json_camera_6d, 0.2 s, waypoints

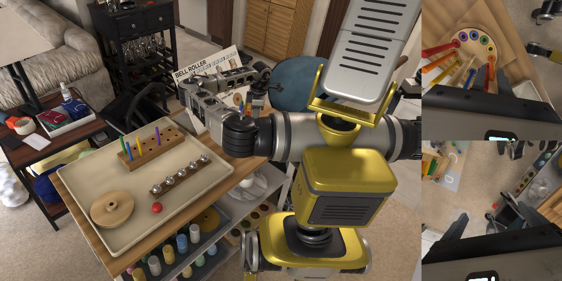R 663 -90 943, 0 74 67, -100 -2 2, 110. L 186 -100 1174, 0 74 67, -11 66 -74, 25. Base. Camera 858, 0 -74 -67
{"right": {"position": [0.663, -0.090, 0.943], "rotation": [-0.031, 0.670, -0.742, -1.000, -0.023, 0.022], "gripper": 0.110}, "left": {"position": [0.186, -0.100, 1.174], "rotation": [0.994, 0.076, -0.083, -0.113, 0.665, -0.739], "gripper": 0.025}, "base": [0.000, 0.000, 0.000]}

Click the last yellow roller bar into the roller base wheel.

{"right": {"position": [0.663, -0.090, 0.943], "rotation": [-0.031, 0.670, -0.742, -1.000, -0.023, 0.022], "gripper": 0.110}, "left": {"position": [0.185, -0.101, 1.172], "rotation": [0.994, 0.076, -0.084, -0.113, 0.664, -0.739], "gripper": 0.025}, "base": [0.000, 0.000, 0.000]}
